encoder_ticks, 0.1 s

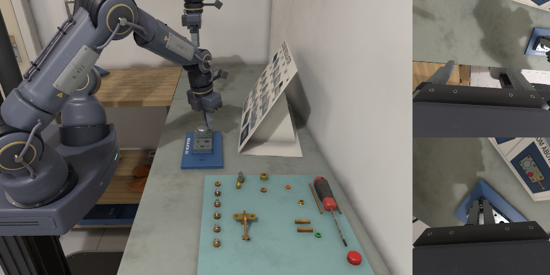R joints -39 58 2 78 -21 48 9, 470 158 906, 12 15 -98, 71 -71 -2, 8. L joints 12 11 -5 80 -18 83 -16, 424 416 1102, 0 0 -100, 0 -100 0, 110. Torso joints 505. Base. Camera 498 -761 1350, -4 88 -47, 100 2 -4
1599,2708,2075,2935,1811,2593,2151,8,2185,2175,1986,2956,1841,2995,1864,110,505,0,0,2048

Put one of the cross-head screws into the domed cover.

1600,2712,2074,2935,1810,2589,2152,0,2185,2175,1986,2956,1841,2995,1864,110,505,0,0,2048
